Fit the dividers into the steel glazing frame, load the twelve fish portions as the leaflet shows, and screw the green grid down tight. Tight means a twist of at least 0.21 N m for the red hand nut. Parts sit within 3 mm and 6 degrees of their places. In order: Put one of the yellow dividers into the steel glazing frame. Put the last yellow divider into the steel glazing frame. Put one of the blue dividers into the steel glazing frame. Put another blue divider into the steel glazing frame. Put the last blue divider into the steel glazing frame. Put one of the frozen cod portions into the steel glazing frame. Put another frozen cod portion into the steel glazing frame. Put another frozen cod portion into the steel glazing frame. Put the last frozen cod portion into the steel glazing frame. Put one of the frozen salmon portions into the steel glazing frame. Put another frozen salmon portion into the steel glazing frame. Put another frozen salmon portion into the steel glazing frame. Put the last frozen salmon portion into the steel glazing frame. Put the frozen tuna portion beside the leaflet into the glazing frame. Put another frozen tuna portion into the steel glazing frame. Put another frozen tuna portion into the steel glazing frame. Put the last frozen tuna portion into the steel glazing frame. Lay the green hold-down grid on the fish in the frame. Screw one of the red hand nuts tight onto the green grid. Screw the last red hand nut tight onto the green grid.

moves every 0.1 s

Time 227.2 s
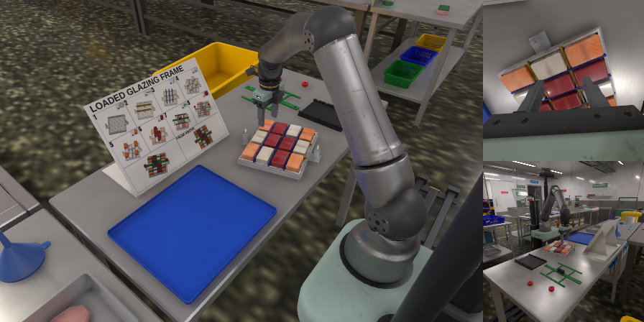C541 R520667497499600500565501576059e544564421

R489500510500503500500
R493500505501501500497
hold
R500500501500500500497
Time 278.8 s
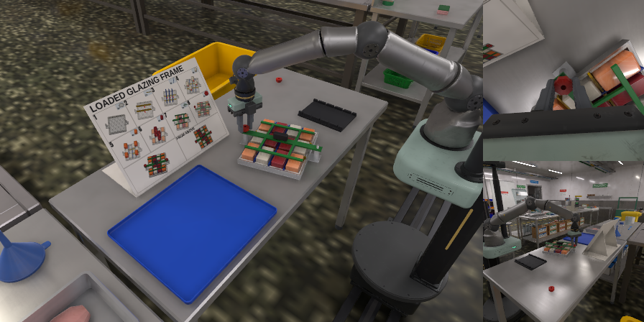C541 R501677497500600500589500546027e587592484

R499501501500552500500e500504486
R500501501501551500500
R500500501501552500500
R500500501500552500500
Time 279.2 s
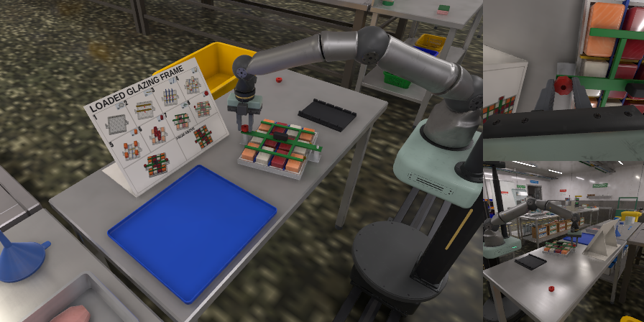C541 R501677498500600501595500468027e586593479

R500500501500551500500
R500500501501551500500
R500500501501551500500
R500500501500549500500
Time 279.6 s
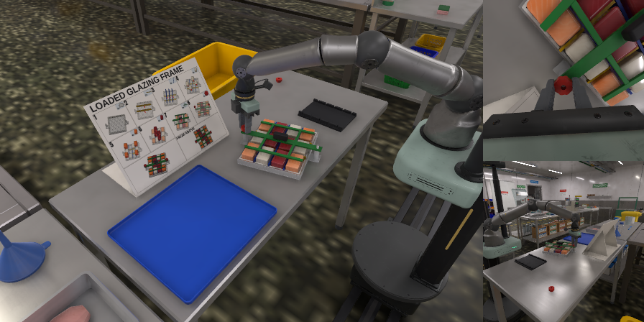C541 R501677498500600500545500411027e586595475

R500500501500543500500
R500500501501536500500
R500500501501527500500
R500500501500518500500
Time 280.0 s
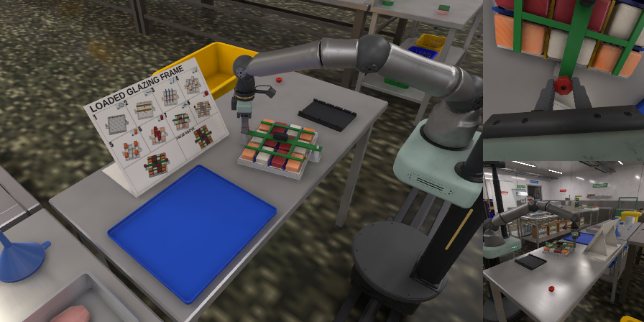C541 R501677498501600500491500400027e585597472

R500500501500510500500
hold
hold
R500500501500499500510
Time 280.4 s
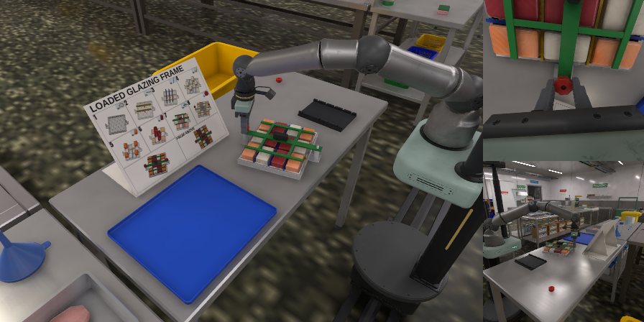C541 R501677499501600500481500402027e585597472

hold
R500500500
hold
hold
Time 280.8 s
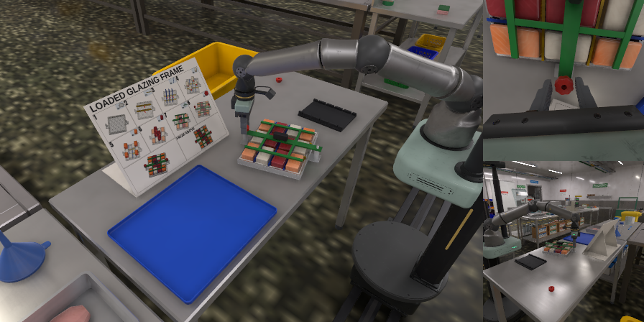C541 R501677499501600500482500402037e585597472

hold
R500500500500493500500
R500500500500484500500
R500500500500475500500
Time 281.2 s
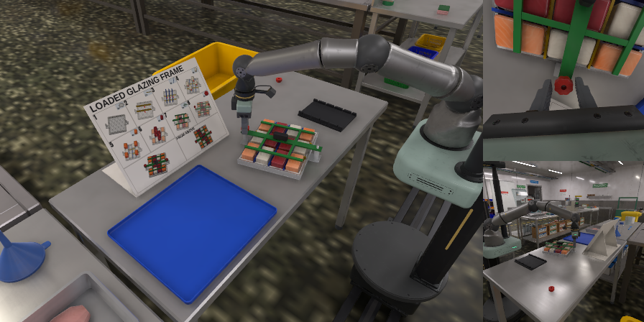C541 R501677499501600500499500400037e585596473

R500500500501467500500
R500500499500459500500
R500500500500453500500
R500499501500450500500e501497506
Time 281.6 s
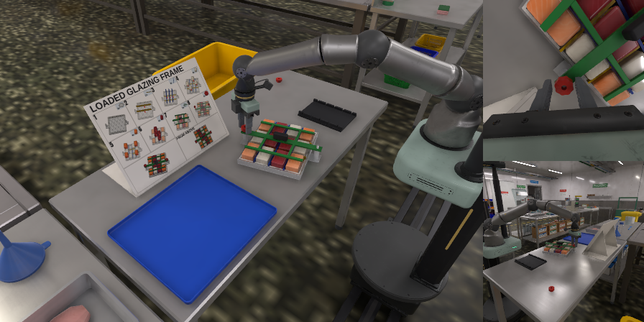C541 R501677498500600501560501420037e586595476

R500499500500449500500
R500499500500449500500
R500500501500449500500
R499500500500450500500
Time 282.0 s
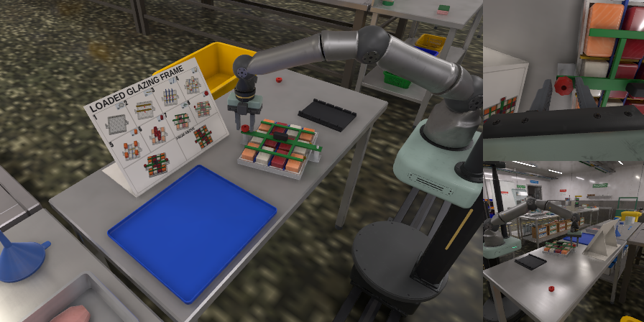C541 R501677498499600501599501486037e586593479

R500500499500450500500
R500500499500449500500
R501500500500449500500
R500499500500449500500
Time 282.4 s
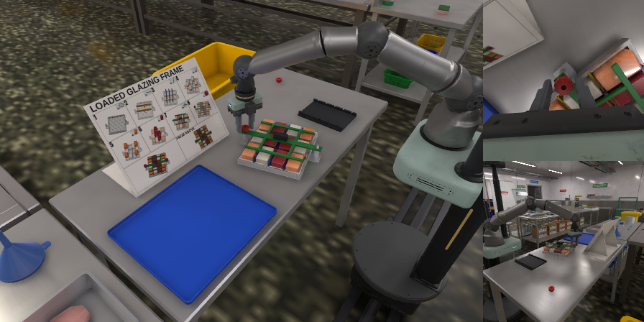C541 R501677497499600500580501560037e587591484

R500499500500449500500
R500500500500449500500
R500501500500450499500
R500501500500450499500
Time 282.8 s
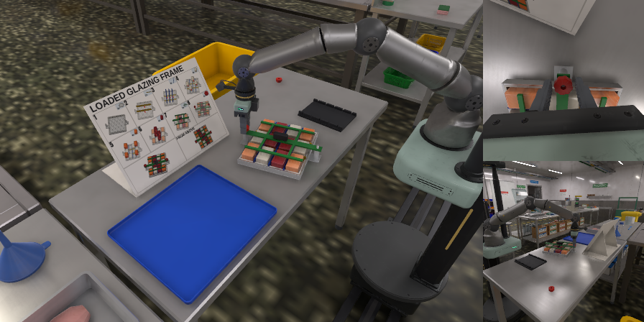C541 R502677497500600500515500599037e587591489

R500501500500449500500
R500500501500449501500
R500500500500449500500e501499507
R500501500500449500500
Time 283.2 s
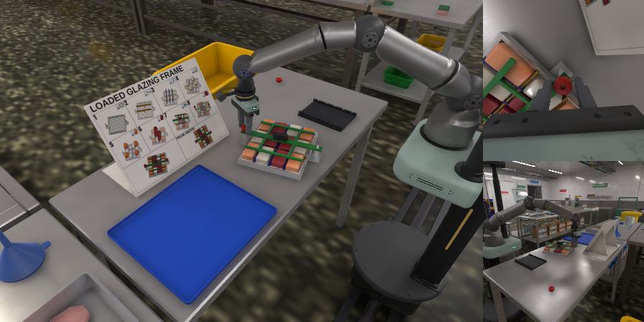C541 R502677498500600499441500580037e587591493

R500501500500449500500
R501500501500449500500
R500500500500450500500
R500500499500450500500
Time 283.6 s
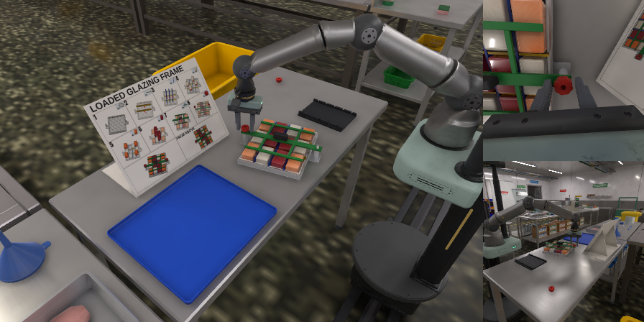C541 R502677498500600499401501515037e588591497

R500500500500449500500
R500499500500449500500
R500499500500449500500
R500500499500449500500
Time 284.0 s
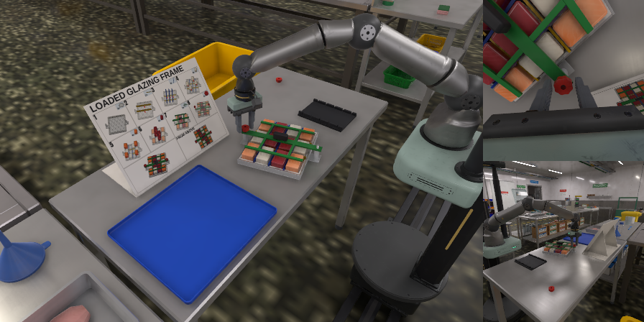C541 R501677499501600500419501441037e588592502

R500501500500451500500
R500501500500457500500
R500500501500463500500
R500500500500472500500
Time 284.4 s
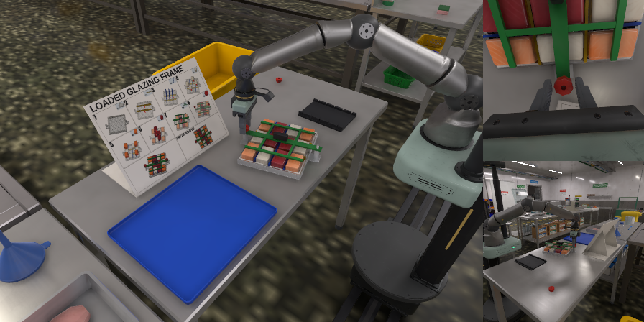C541 R501677499501600501470501405037e588594505

R500500500500481500500
R500500499500490500500
hold
hold
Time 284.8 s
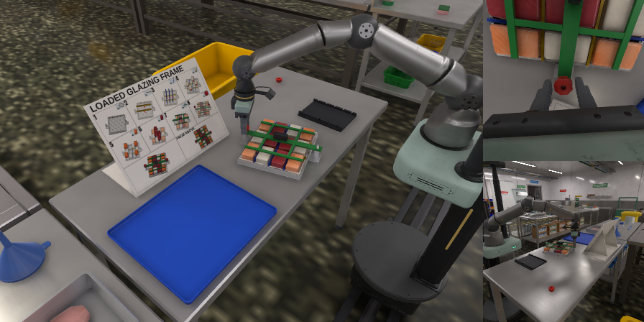C541 R501677498501600501482501402037e588594506

R500500500499500500497
hold
R500500500500500500497
hold
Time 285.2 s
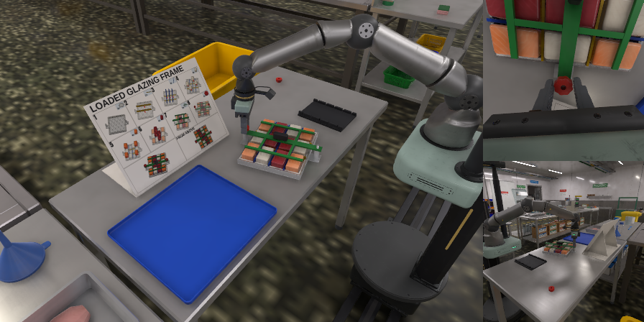C541 R501677498501600500482500402031e588594507

R500500500500500500497
hold
R500500500500500500497
hold
R500500500500500500497
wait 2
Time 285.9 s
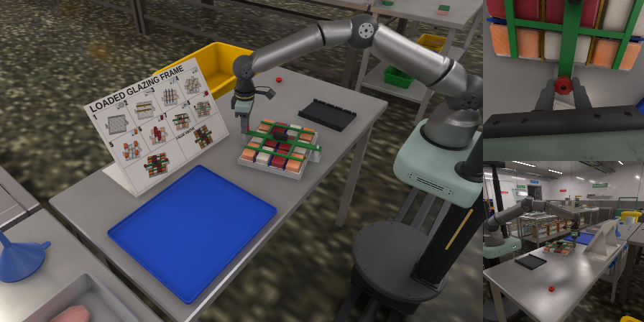C541 R501677498501600500482500402027e588594507

R500501500500507500500
R500502500500516500500
R500503500500524500500
R500503500500531500500
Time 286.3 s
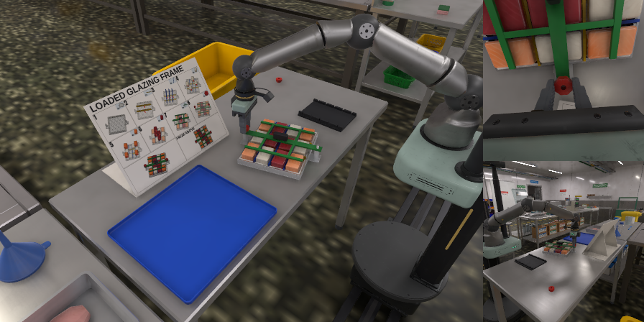C541 R501677499501600500456500410027e588594506

R500503500500540500500
R500503500500548500500
R500502500500551500500
R500502500500552500500
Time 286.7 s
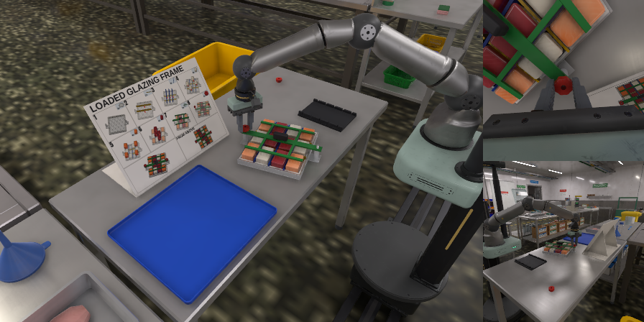C541 R502677499500600499408500461027e588592502

R500502500500552500500
R500502500500552500500
R500502500500552500500
R500502500500552500500
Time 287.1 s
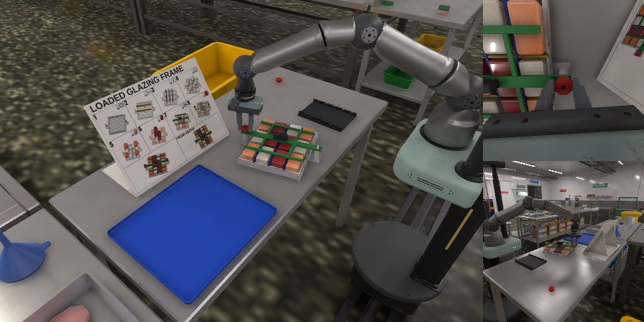C541 R502677498500600499408500539027e588591498

R500502500500552500500e498500485
R500502500500552500500
R500502500500552499500
R500502501500552499500
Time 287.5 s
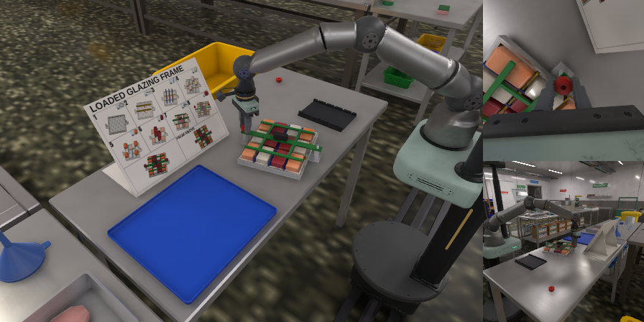C541 R502677498500600499462501593027e587591492

R500502501500552500500
R500501501500552500500
R500501501500552500500
R500501500500552500500
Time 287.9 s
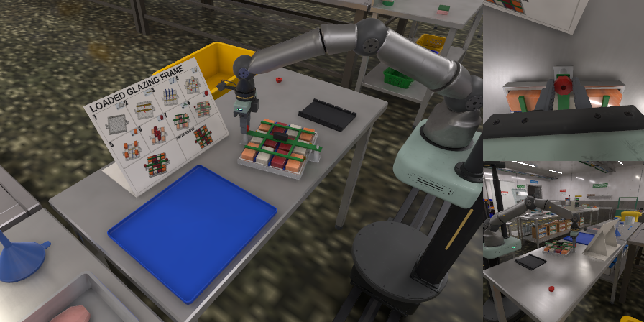C541 R502677497499600500540501592027e587591488

R500501501500552500500
R500501501500551500500
R500501501500551500500
R500501501500552500500
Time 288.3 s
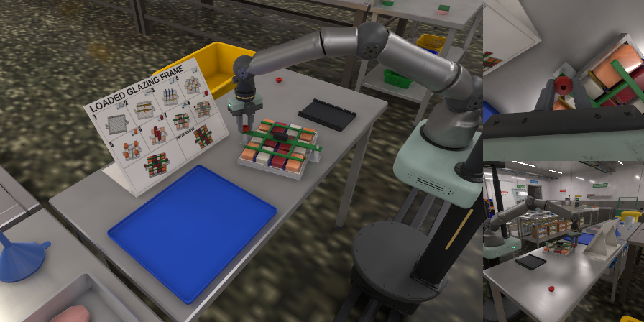C541 R501677497499600500593501536027e587592483

R500501501500552500500
R500501501500551500500
R500501501500551500500
R500501501500552500500
